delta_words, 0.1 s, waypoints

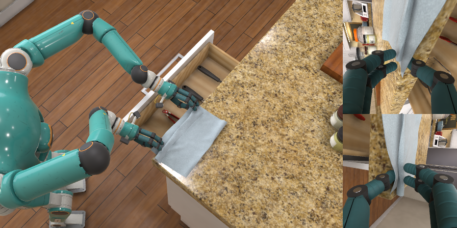R -65 1360 518, 86 39 -32, 37 -92 -13, 10, tips 0 -14 146, 12 14 147, -12 13 147. L 68 1364 679, 84 36 -41, -33 93 14, 11, tips 0 15 145, 12 -14 147, -12 -12 147. Camera 1591, -1 90 43, 100 1 0

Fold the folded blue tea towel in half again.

R down 2 away 1 tipaway 0 close 7t500504500i500496500m500496500 L down 1 away 1 tipaway 0 close 6t500496500i500504500m500504500
